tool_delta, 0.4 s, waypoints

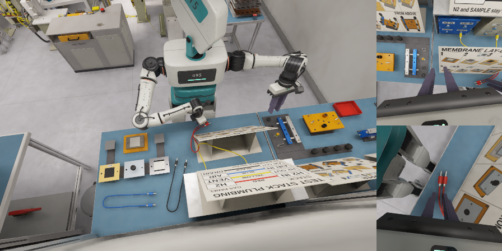R 65 1020 540, 12 99 7, 49 0 -87, 22. L 438 750 483, 7 98 -20, -94 0 -33, 28. Base. Camera 1060, -1 89 46, 100 1 0

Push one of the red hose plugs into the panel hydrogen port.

R494499512500500500500 L500500500 B500500500
